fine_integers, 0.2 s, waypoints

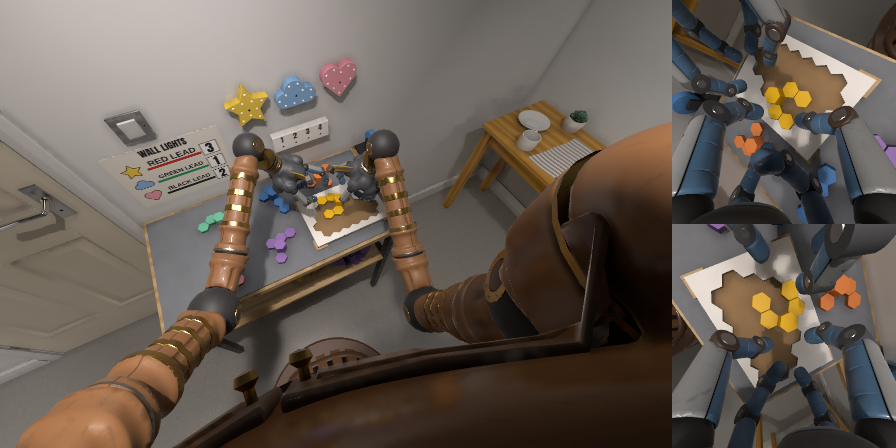R 617 -296 129, 26 11 -96, 45 -89 2, 51, tips 0 -35 178, 52 0 179, 0 35 179, -9 0 166. L 674 -159 134, -5 -53 -84, -99 13 -3, 50, tips 0 35 179, 52 0 179, 0 -35 179, 26 0 113. Base. Camera 99 -26 916, 46 -18 -87, -36 -93 0
61716,-29605,12882,-29812,-7088,-4419,5063,0,-3485,17839,5223,-10,17898,1,3538,17881,-922,-11,16603,67365,-15949,13399,17562,-20276,5414,4994,0,3478,17853,5222,0,17926,29,-3475,17935,2568,1,11333,0,0,0

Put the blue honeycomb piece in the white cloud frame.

64411,-25236,12771,-29156,-7837,-5205,5020,0,-3480,17829,5296,-11,17947,1,3527,17877,177,-11,15707,67883,-11505,13965,19200,-18954,5769,5051,0,3477,17857,5191,0,17918,35,-3475,17949,2574,1,11304,16,-3,1
